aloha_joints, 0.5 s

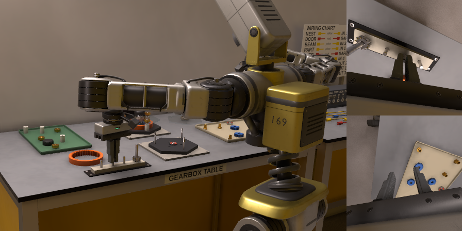R joints 96 85 -79 125 -80 104 -65, 318 -351 1021, 0 0 -100, 97 26 0, 40. L joints 94 51 -105 105 90 -78 48, 434 229 890, -1 0 -100, 9 100 0, 7. Torso joints 396. Base. Camera -666 1165 1409, 65 -72 -25, -73 -68 4
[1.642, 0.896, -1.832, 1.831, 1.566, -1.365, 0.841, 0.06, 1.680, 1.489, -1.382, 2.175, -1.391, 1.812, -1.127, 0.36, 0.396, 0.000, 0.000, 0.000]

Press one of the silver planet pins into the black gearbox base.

[1.673, 0.904, -1.809, 1.840, 1.595, -1.407, 0.838, 0.00, 1.680, 1.489, -1.382, 2.175, -1.391, 1.811, -1.127, 0.36, 0.396, 0.000, 0.000, 0.000]
